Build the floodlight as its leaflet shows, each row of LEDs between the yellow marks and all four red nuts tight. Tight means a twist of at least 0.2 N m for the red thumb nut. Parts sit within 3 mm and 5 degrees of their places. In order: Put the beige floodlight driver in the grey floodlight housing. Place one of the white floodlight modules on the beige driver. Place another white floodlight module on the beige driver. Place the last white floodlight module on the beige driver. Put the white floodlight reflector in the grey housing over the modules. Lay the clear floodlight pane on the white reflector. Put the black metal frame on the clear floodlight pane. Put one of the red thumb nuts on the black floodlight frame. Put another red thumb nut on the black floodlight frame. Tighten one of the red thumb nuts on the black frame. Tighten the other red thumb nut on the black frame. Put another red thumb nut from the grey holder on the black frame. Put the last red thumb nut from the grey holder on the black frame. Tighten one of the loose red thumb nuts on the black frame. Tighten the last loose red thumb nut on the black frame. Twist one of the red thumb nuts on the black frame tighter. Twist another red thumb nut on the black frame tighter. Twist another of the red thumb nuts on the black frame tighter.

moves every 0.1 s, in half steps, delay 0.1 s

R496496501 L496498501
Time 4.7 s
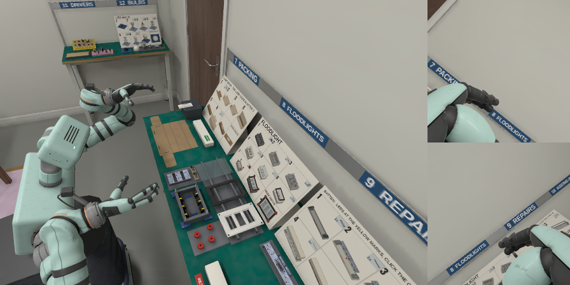C542 R452629354539503592591486461081t513490603i518589604m503589605e428683273 L438611438582496443445519419081t513510603i518411604m503411605e396674490

R494490499 L494490501
R492478499500500498500e489484494 L490478498500500498500e490486500
R490464498e480468488 L489464496e482474501
R488452498500500498500e474454487 L486452498500500498500e476464500
R490448498e474448487 L490446498e478462496
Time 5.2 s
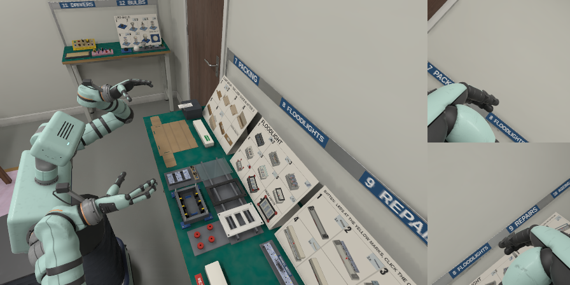C542 R451622353539502592591485462081t513490603i518589604m503589605e424675271 L437604437582495443445520419081t513510603i518411604m503411605e392667489

R496444499e474442487 L496444501e481460493
R500452502e477448490 L500454502e483468493
R500456502e479450490 L500458502e485470493
R500460502e479454490 L498460502e485472493
R498462502e481456491 L498462502e485476493
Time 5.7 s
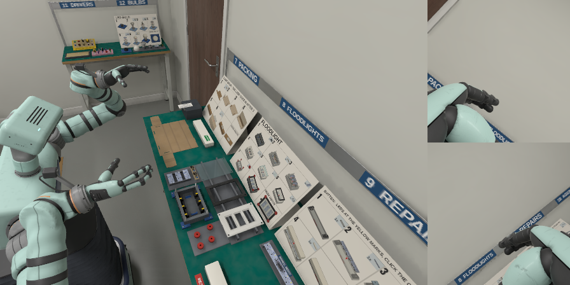C542 R451609353539502592591485462081t513490603i518589604m503589605e418660268 L436591437582495443445520419081t513510603i518411604m503411605e387656487

R496458499e479452490 L498458502e485472491
R498458500e479452490 L498458502e488474490
R500460502e481450491 L500460502e488476488
R500458502e481446491 L501460504e490474488
R500462502e481450493 L501464504e492478486
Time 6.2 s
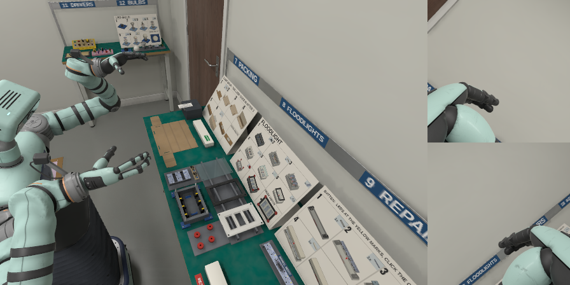C542 R451597353539502592591485461081t513490603i518589604m503589605e412646265 L437579437582495443445520419081t513510603i518411604m503411605e384647484

R501468504e483454493 L501468504e495482483
R501474504500500502500e485458493 L502474502500500502500e495488483
R502486502e489474494 L502488502e499502482
L500498502e504510487
L500500502
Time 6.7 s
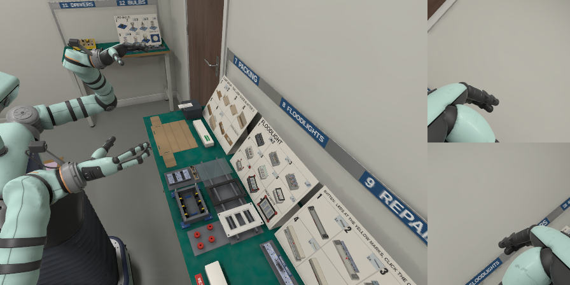C542 R452593354539503592591486462081t513490603i518589604m503589605e409638263 L438575437582496443445519419081t513510603i518411604m503411605e383646480

hold
R496494501
hold
B503498500
B510492499
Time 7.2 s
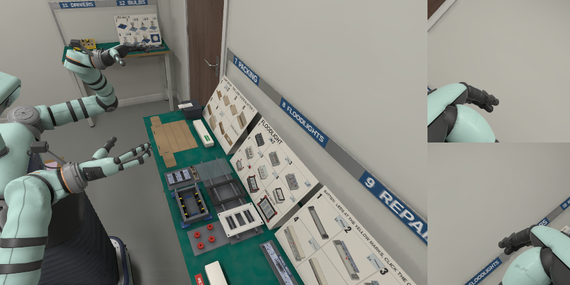C542 R452593354539503592591486462081t513490603i518589604m503589605e410638263 L438575437582496443445519419081t513510603i518411604m503411605e384646479

B521485498
B531478497
B539471497
B545467496
B548465496
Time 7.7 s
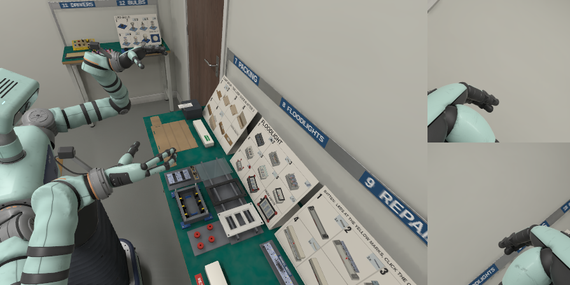C542 R475593348540503591591486460081t513490603i518589604m503589605e430638257 L462575431581496442444519420081t513510603i518411604m503411605e407646474

B548465496
B545468496
B540472496
B532476497
B522483498
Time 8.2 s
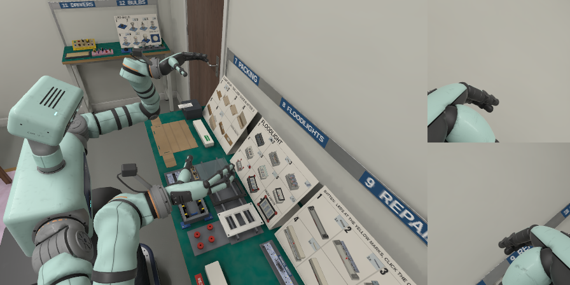C542 R503593339542503591590486459081t513490603i518589604m503589605e457638249 L492575423581496441443519420081t513510603i518411604m503411605e437646466

B512492499
hold
hold
hold
hold
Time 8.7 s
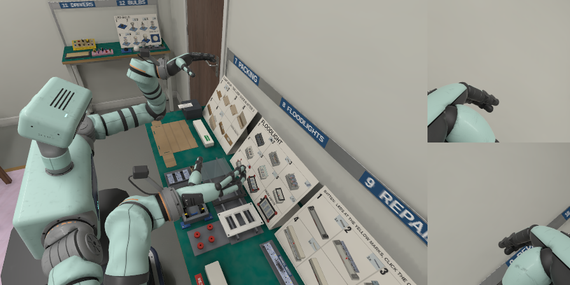C542 R504592339542503591590485459081t513490603i518589604m503589605e460638249 L492575423581496441443519420081t513510603i518411604m503411605e440646466

hold
hold
hold
hold
hold
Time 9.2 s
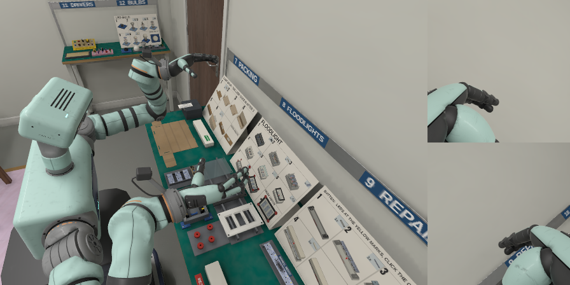C542 R506593338542503591590486459081t513490603i518589604m503589605e460638249 L494575422581496441442519420081t513510603i518411604m503411605e440646466

hold
E505510
E517536
E531567
E542591
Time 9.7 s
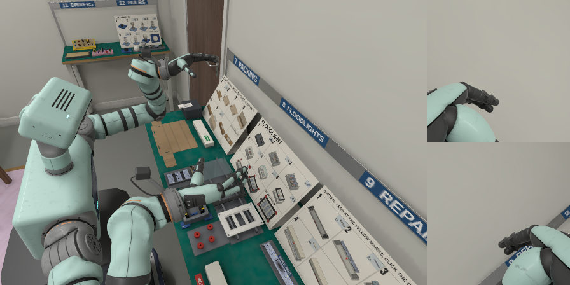C542 R506593338542503591590486459081t513490603i518589604m503589605e460638249 L494575422581496441442519420081t513510603i518411604m503411605e440646466

E545597
E538582
E524551
hold
hold
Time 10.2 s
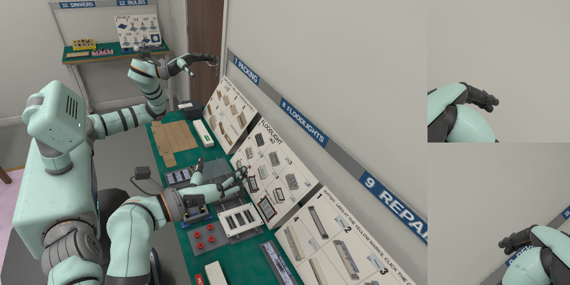C542 R506593338542503591590486459081t513490603i518589604m503589605e460638249 L494575422580496441442519420081t513510603i518411604m503411605e440646466

hold
hold
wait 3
R498504506503496503500
R498516516509488515500e502506501
R498532530519478527500e500508500
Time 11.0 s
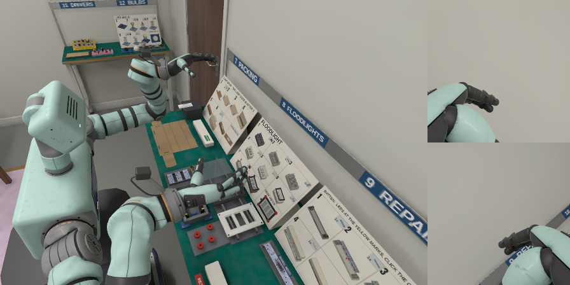C542 R506594339539502592592489461081t513490603i518589604m503589605e460639249 L494575422581496441442519420081t513510603i518411604m503411605e440646465

R496548540528468542500e504518500
R491558548540460560500e507528503
R487564553552454578500e504528502
R483564551562452595500e502532501
R481558544574454613500e502542501
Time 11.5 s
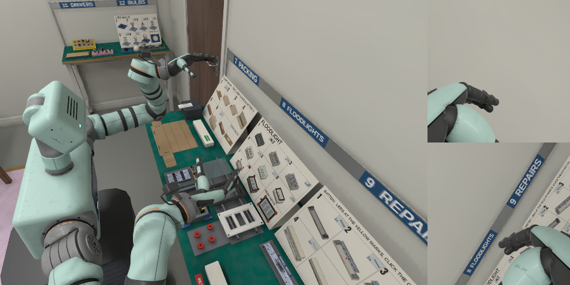C542 R504609352510477597587549503081t513490603i518589604m503590605e461646249 L494575422581496441442519420081t513510603i518411604m503411605e441646465

R485552535582458630500e501548503
R500546522590462644500e498550504
R521546507593468656500e495548502
R542554494595476661500e492550503
R560570482594486663500e490554504
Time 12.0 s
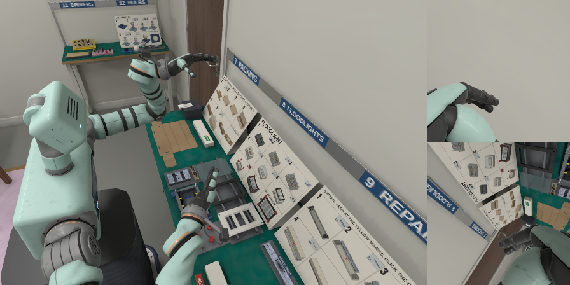C542 R507622356549437559477556579081t513490603i518589604m503590605e460659249 L494575422580496441442519420081t513510603i518411604m503411605e441646465

R568592472590494657500e487552505
R566614467587504649500e485548505
R558632466581514638500e485542505
R542640468570520623500e485534505
R521634470560522605500e486528503
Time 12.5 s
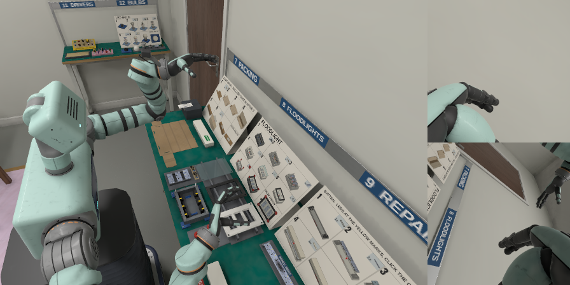C542 R527656347594516530488433574081t513490603i518589604m503590605e455672251 L494575422580496441442519420081t513510603i518411604m503411605e440645465

R507622473548524587500e488522502
R498600478534524569500e492516503
R494570484521518548500e495510502
R490540492513510527500e498506504
R494512498504504510500
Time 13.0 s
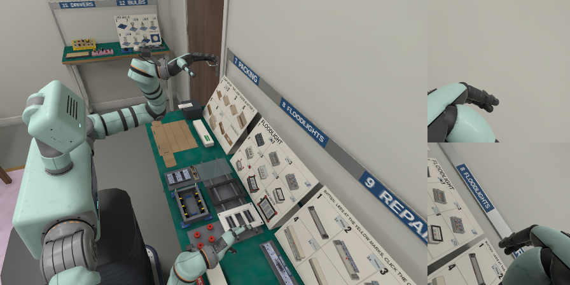C542 R527686340572563529550424541081t513490603i518589604m503590605e452677251 L494575422581496441442519420081t513510603i518411604m503411605e440646465

hold
hold
hold
hold
R496494500
R495492502
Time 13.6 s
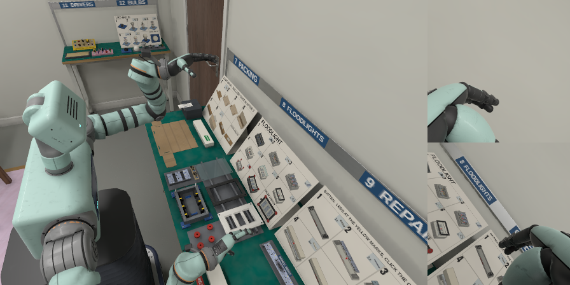C542 R527687340571564529553425540081t513490603i518589604m503590605e452676251 L494575422580496441442519420081t513510603i518411604m503411605e440646465

hold
hold
hold
L498500504
L504512517503496499500
L512532540508488501500
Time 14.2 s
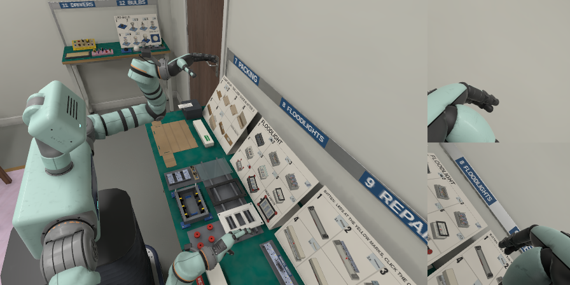C542 R527687340571564529552425540081t513490603i518589604m503590605e452676251 L494576422581496441443519420081t513510603i518411604m503411605e440647466

L519558562514482502500
R497496501 L524582582522476505500
L524606599529472508500
L514628606539470510500
L504646606548468514500
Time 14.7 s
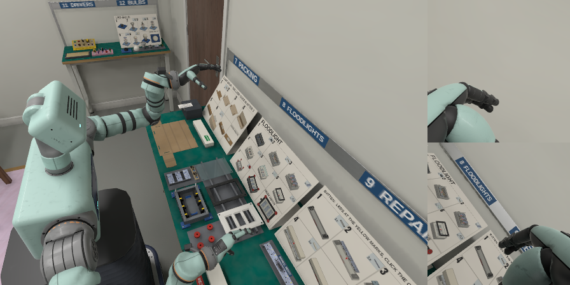C542 R527687340571564529552425540081t513490603i518589604m503590605e452676251 L502599444591511460459535416081t513510603i518411604m503411605e424666479

L489658599556470521500e383580540
L472666588563474526500e371570533
L457668573568480530500e363552527
L446664557568488535500e364534519
L437654541565494536500e372518511
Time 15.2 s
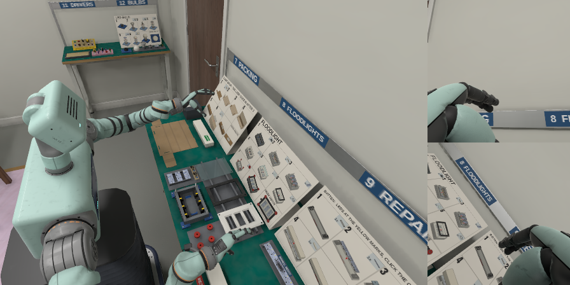C542 R527687340571564529552425540081t513490603i518589604m503590605e452676251 L495646470590543500465572441081t513510603i518411604m503411605e387683488

L434640524561500536500e383502505
L433622509554506536500e400490501
L439600501545510532500e419484501
L450576496535510525500e439484501
L463552495523508518500
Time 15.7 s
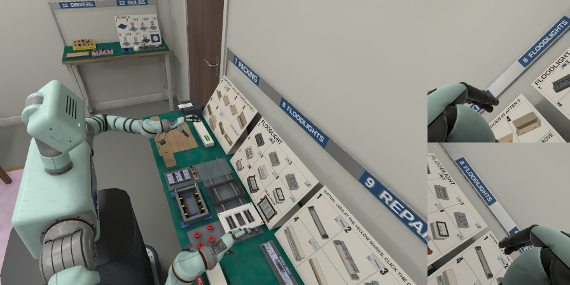C542 R527687340571564529552425540081t513490603i518589604m503590605e452676251 L477682475574562525440578485081t513510603i518411604m503411605e361681489

L479526498511504509500
L492508499
hold
hold
hold
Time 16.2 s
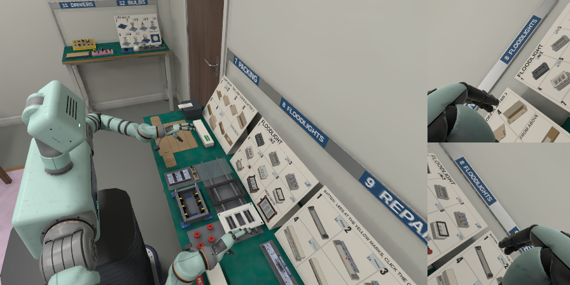C542 R527687340571564528552425540081t513490603i518589604m503590605e452676251 L473687475571564528435576493081t513510603i518411604m503411605e358680489

hold
L498496499
L496494498
hold
L498496499
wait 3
Lt500503499i500496498m500498499
Lt500510495i500488494m500492496
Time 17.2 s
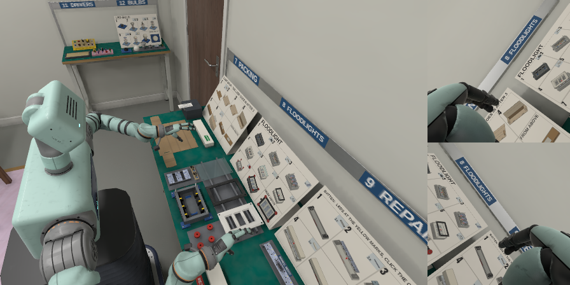C542 R527687340571564528552425540081t513490603i518589604m503590605e452676251 L473687475571564528435576492081t513511603i518411604m503410605e358680489

Lt499516491i500482489m500488493
Lt499517488i500481487m500482488
Li500486489
Lt499507493i500492492m500491492
Lm500496496
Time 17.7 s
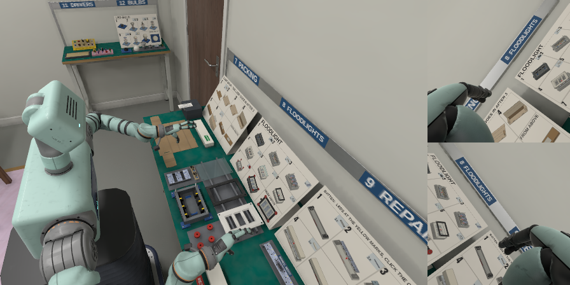C542 R527687340571564528552425540081t513490603i518589604m503590605e452676251 L473687475571564528435576492081t512529591i518392594m503391593e358680489

hold
L498498499499500502500t501499501i500501499m500501501
L497504486498500510500i500502501
L494512472493502521500i500503502
L492516462488502528500t501497503i500501500
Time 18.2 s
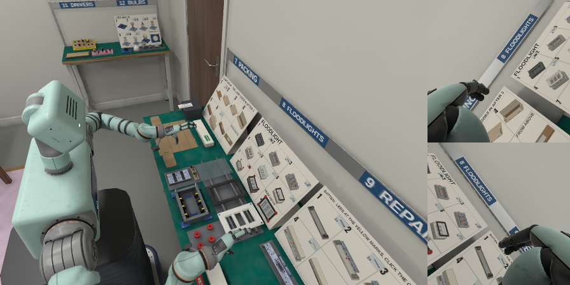C542 R527687340571564528552425540081t513490603i518589604m503590605e452676251 L473689472566570526429570491081t512530591i518392591m503391592e360678490

L493520456487502531500t501492505i500505503m500503501
L493522454488502534500t500497503i500503503m500504504
L493522454488502534500t500498502i500504504m500504504
L493522454488502534500t500500501m500504504
L493522456488502534500t500497502i500504503m500505504
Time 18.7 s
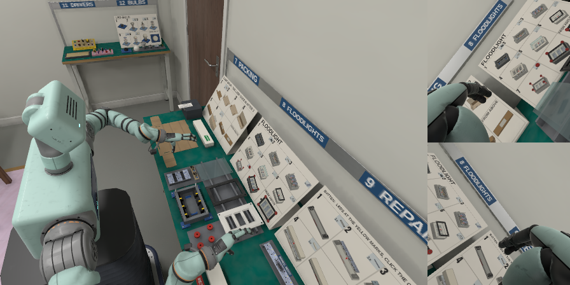C542 R527687340571564528552425540081t513490603i518589604m503590605e452676251 L471696460544588517412546486081t513525595i518396595m503395596e369675493

L493520460488502530500t500493505i500505504m500506504
L492516466490502524500t500497502m500506504
L495508481494502515500t500498501i500504503
Lt500499500
L498496499t500498501
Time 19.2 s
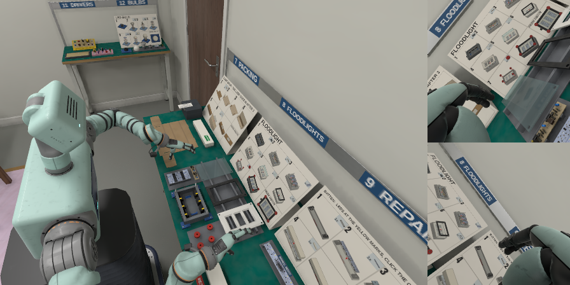C542 R527687340571564528552425540081t513490603i518589604m503590605e452676251 L469701452524597510404525485081t513520598i517402600m503403601e380676492

Lt500498501i500502501
L498498499t500501500i500501500
L503502499502510501500t500499501
L506508500503524503500
L507510499502532505500
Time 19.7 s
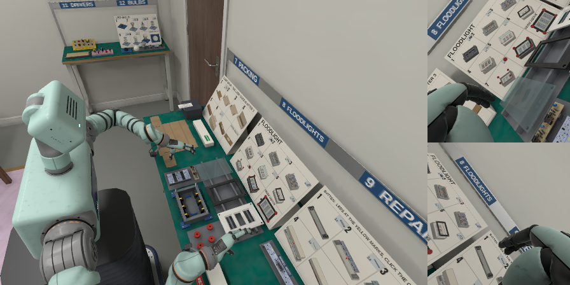C542 R527687340571564528552425540081t513490603i518589604m503590605e452676251 L470702452523597509403524493081t513519599i517404600m503403601e379675493

L508512497500534506500t500499500
L510512498500536506500
L512510498502538505500
L510512498502538505500
L510512498502536505500
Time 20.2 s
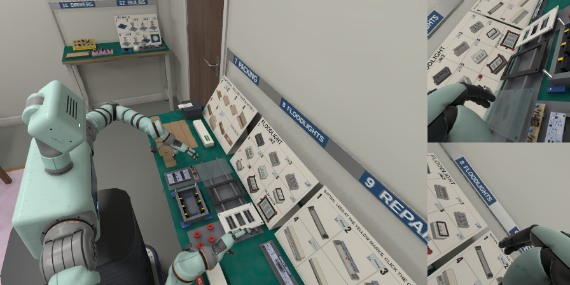C542 R527687340571564528552425540081t513490603i518589604m503590605e452676251 L473706451519598503406518528081t513517599i517404600m503403601e380668495

L509512499502536505500
L510512498502536505500
L510510498501536507500
L510510498501538507500
L510512496502538505500
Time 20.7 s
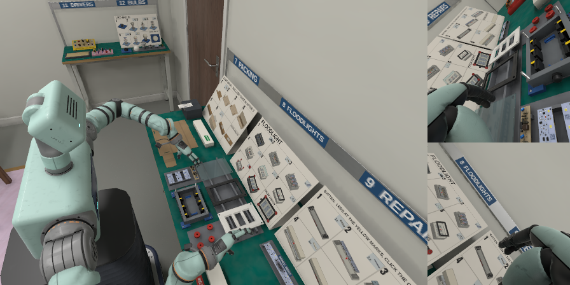C542 R527687340571564528552425540081t513490603i518589604m503590605e452676251 L476711450513599499420511560081t513517599i517404600m503403601e386665496

L510512496502538505500
L510512498502536505500
L510512498502536505500
L510512498504536506500
L510512496503538508500
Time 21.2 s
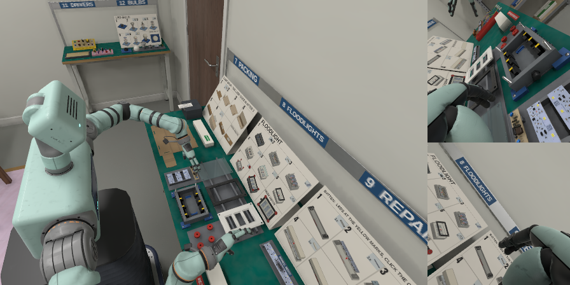C542 R527687340571564528552425540081t513490603i518589604m503590605e452676251 L479715449507600497446506584081t513517599i517404600m503403601e396668493

L510512496501538507500
L510512498502536505500
L510510498505532504500
L508508497503526503500
L503502497501514503500
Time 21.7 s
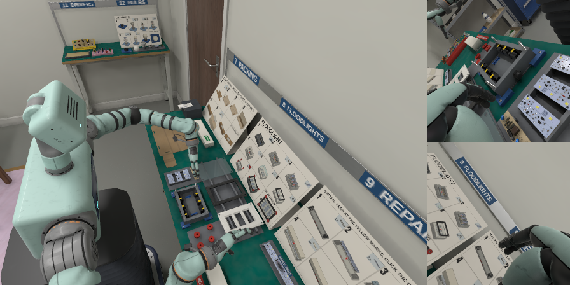C542 R527687340571564528552425540081t513490603i518589604m503590605e452676251 L482719449501600498476502597081t513517599i517404600m503403601e408670488

hold
L497498501
L497498501500500500500
hold
L498500499
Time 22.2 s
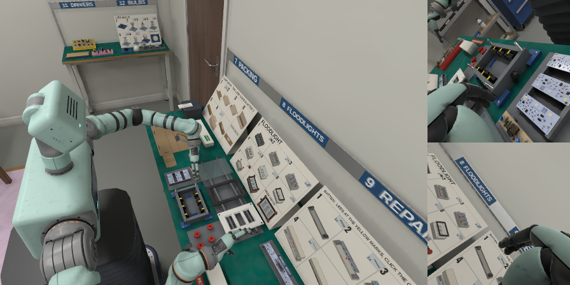C542 R527687340571564528552425540081t513490603i518589604m503590605e452676251 L482719448500600498478502597081t513517599i517404600m503403601e409670487

L494514498
L492528494502500501500t500499501i500501501m500502501
L493528495t500498501i500501500m500501500
L494522498t500499501i500501501m500502501
L496512498t500498500i500501500
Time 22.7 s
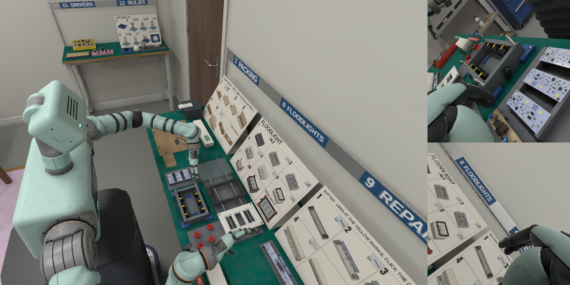C542 R527687340571564528552425540081t513490603i518589604m503590605e452676251 L481726448500600499478501598081t513516600i517405600m503404602e408673486

Lt500499500
Lt500500499
Lt500499501i500501501
Lt500498502i500502502m500504503
Lt500492504i500507504
Lt500496503i500505503m500505503
